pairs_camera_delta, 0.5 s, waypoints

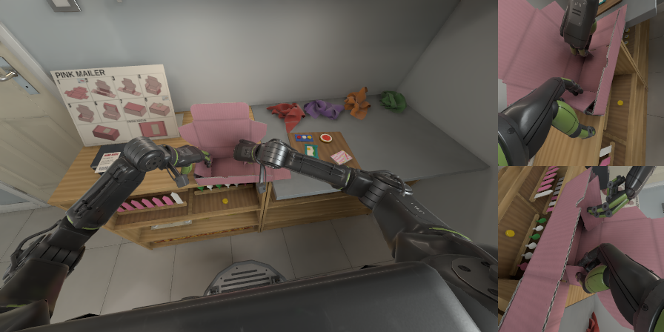R -8 -36 665, 14 0 99, -97 -20 14, 0, tips 15 45 120, 22 58 124, 2 53 122, -10 43 56, -22 42 51. L -188 19 598, -12 52 85, -65 60 -46, 79, tips 15 -1 124, 24 -92 125, 8 -97 125, -10 -40 66, -21 -39 59. Base. Head -8 52. Camera 542, 0 -62 -79

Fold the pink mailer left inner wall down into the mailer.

R: position x=+2 y=+7 z=+10 rotation rx=-0.9 ry=+0.7 rz=-0.4 thumb thumb_x=+6 thumb_y=+31 thumb_z=-19 index index_x=-2 index_y=-19 index_z=-9 middle middle_x=+4 middle_y=-13 middle_z=-8 ring ring_x=+0 ring_y=+0 ring_z=+0 little little_x=+0 little_y=+0 little_z=+0 | L: position x=+12 y=+5 z=-1 rotation rx=-2.6 ry=-12.2 rz=-17.2 grip=-16 thumb thumb_x=+0 thumb_y=+0 thumb_z=+1 index index_x=+0 index_y=-1 index_z=+0 middle middle_x=-3 middle_y=+14 middle_z=-1 ring ring_x=+0 ring_y=+0 ring_z=+0 little little_x=+0 little_y=+0 little_z=-1 | base forward=+0 left=+0 turn_left=+0.0
